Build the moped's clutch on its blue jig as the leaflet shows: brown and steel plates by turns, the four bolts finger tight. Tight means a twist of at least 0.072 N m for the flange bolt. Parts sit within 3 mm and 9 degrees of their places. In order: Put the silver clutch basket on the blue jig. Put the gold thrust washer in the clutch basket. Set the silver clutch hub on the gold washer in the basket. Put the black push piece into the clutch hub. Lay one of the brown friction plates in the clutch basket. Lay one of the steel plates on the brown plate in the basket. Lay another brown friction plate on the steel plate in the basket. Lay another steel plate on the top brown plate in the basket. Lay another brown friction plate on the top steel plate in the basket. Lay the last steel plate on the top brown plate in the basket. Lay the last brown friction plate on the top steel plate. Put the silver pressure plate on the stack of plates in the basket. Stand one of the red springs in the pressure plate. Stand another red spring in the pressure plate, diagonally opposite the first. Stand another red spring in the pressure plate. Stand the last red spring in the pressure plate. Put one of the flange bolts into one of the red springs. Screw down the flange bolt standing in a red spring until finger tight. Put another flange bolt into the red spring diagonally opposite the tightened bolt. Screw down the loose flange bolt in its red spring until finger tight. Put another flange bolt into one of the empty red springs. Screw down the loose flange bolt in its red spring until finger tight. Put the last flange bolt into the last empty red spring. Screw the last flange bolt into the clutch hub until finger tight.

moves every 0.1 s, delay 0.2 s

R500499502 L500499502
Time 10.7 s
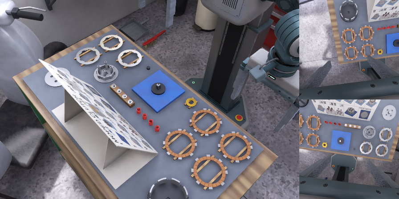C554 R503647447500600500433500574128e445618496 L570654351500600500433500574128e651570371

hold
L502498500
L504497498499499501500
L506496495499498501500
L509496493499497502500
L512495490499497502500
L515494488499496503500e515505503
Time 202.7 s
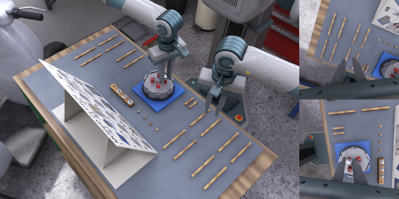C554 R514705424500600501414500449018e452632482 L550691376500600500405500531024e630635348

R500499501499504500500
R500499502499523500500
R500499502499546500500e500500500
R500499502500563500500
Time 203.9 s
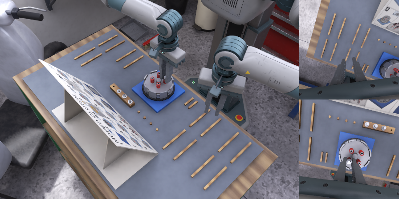C554 R514706424500600500444500583017e452635483 L550691376500600500405500531024e629636348

R501499502500574500500
R501499502500574500500
R501499502499575500500
R500499502499575500500
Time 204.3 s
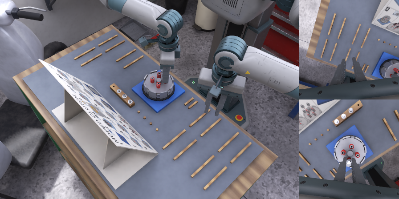C554 R514706424500600500524500597017e452637483 L550691376500600500405500531024e629636348

R500499502499575500500
R500500502500575500500
R500500502500575500500
R500500502500575500500
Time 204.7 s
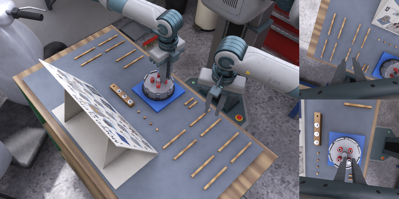C554 R514706425500600500588500548017e452639483 L550691376500600500405500531024e629636348

R500500502500575500500
R500500502500575500500e501508501
R500500502500575500500
R500500502500575500500
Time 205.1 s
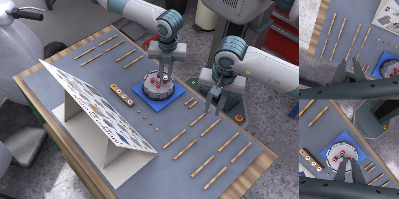C554 R513706425500600500594500467017e453642483 L550691376500600500405500531024e629636348

R500500502500575500500
R500500503500575500500
R500500503500576500500
R500500503500575500500
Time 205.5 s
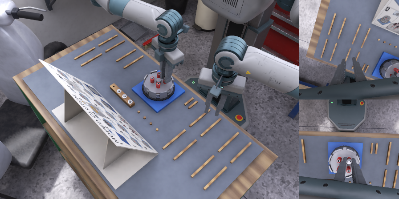C554 R514706425500600500539500408017e453645484 L550691376500600500405500531024e629635348

R500500503500559500500
R500500503501536500500
hold
hold
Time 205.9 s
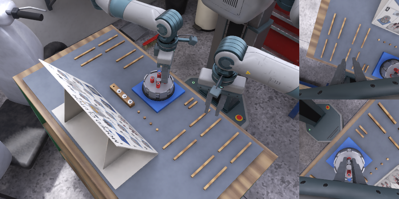C554 R513706425500600499466499406017e453649484 L550691376500600500405500531024e629635348

hold
R501500503500501500500
hold
hold
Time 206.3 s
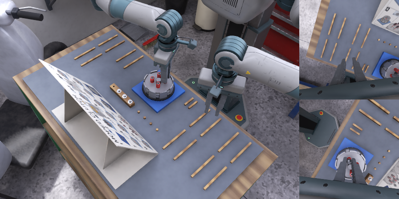C554 R513706425500600500459500409017e454649484 L550691376500600500405500531024e629635348

R500499502500500500500
hold
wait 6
R500499502500500500514
R500499502500500500505
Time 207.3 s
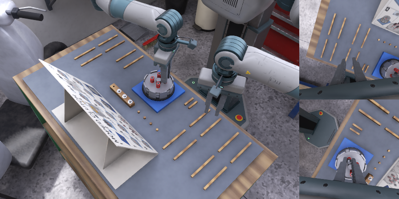C554 R513706425500600499458499409017e454649484 L550691376500600500405500531024e629635348

R500499501
hold
R501499500
R500490500
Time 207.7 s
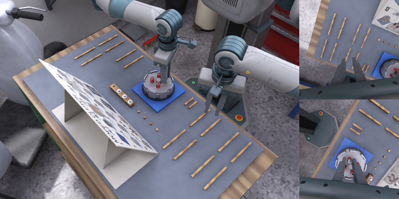C554 R513706425500600500458499409022e454649484 L550691376500600500405500531024e629635348

R498480500
R493475500500488500500
R489478501501471500500
R483486501501454500500e490472508
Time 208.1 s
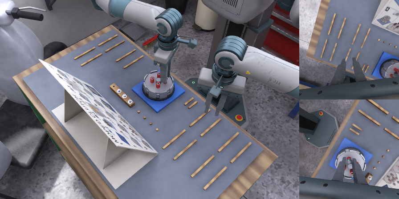C554 R513702424500600500459499409022e453646484 L550691376500600500405500531024e629635348

R480493501500442500504e489473511
R477498500500436500500e489477512
R476501500500434500500
R475502500500433500500
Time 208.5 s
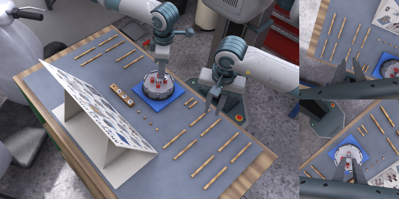C554 R508698424500600500507500400026e450638486 L550691376500600500405500531024e629635348

R475502500500433500500
R475502501500432500500
R474502500500432500500
R474502500500432500500
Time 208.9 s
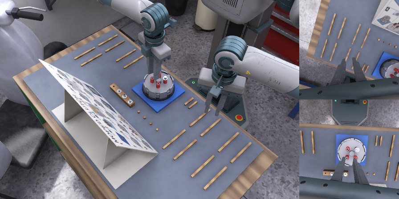C554 R500699424500600500573501432026e447636490 L550691376500600500405500531024e630635348

R474502500500432500500
R474502500500432500500
R475502500500432500500
R475502500500432500500
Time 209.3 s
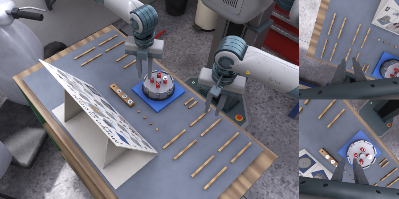C554 R491700423500600500600500500026e445635494 L550691376500600500405500531024e630635348

R475502500500432500500
R475502500500432500500
R475502500500433500500
R475502501500433500500
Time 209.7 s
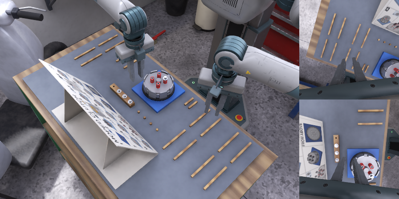C554 R483701422500600500572500569026e443635498 L550691376500600500405500531024e630635348

R476502500500432500500
R477502500500432500500e497495506
R477503500500433500500
R480505500500439500500
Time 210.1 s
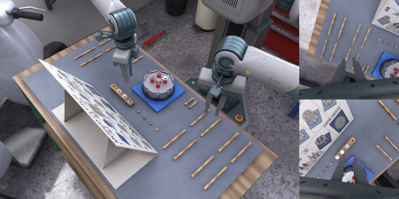C554 R475702422500600500505500600026e442634501 L550691376500600500405500531024e630635348

R483508501500447500500
R487514501500464500500
R490519501500480500500
R494516501
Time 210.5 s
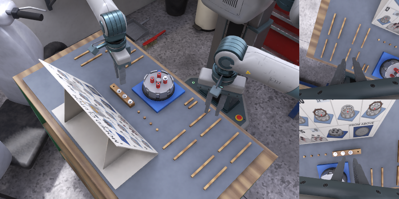C554 R469704422500600500443500582026e441634502 L550691376500600500405500531024e630635348

hold
hold
R500500501
hold
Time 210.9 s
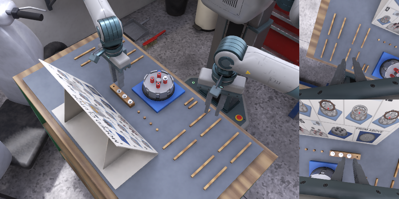C554 R467709422500600501434500575026e441636503 L550691376500600500405500531024e630635348

hold
R500507500
R499515500500499500500
R499522500
R499523500500498500500
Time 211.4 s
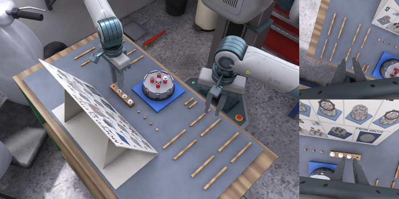C554 R467711421500600501434500575026e442637502 L550691376500600500405500531024e630635348

R500521501
R500517501
R500511501
R500506501499500500474
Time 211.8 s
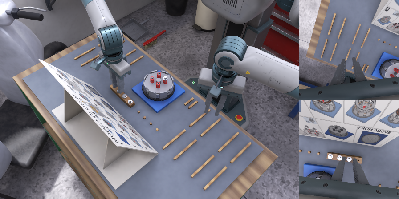C554 R467718421500600501432499574026e442641502 L550691376500600500405500531024e630635348

hold
hold
hold
R500498502
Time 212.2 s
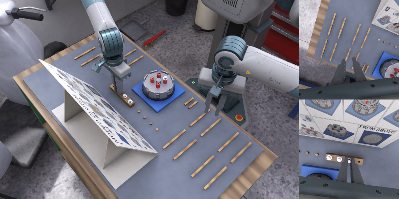C554 R467720421500600500432500574009e442642502 L550691376500600500405500531024e630635348

R500490502
R501481501
R503472501500498500500
R508468502500495500500
R516469503500484500500
